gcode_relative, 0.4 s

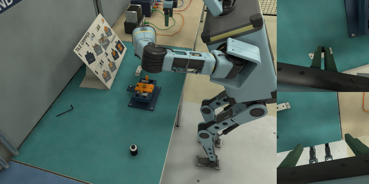R 409 -139 256, 0 0 -100, 0 -100 0, 110. L 498 93 87, 0 0 -100, 52 85 0, 9. Base. Camera 176 1073 880, 26 -66 -70, -95 -30 -7

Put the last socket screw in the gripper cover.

T2 G91 G1 X-3.7 Y3.7 Z1.1 A-0.1 B0.4 C2.7 S0.0
